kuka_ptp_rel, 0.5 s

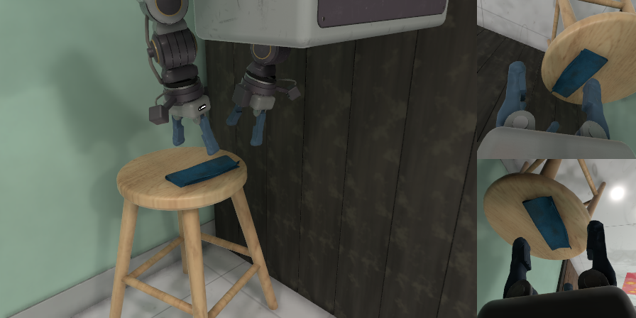R joints 115 0 22 131 16 32 -73, 287 -124 547, 29 14 -95, -96 10 -28, 72. L joints 109 -2 45 117 32 5 -61, 270 17 559, 3 -18 -98, 99 16 0, 72. Torso joints 216. Base. Camera -298 426 808, 69 -62 -38, -68 -73 -3

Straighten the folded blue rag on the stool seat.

END
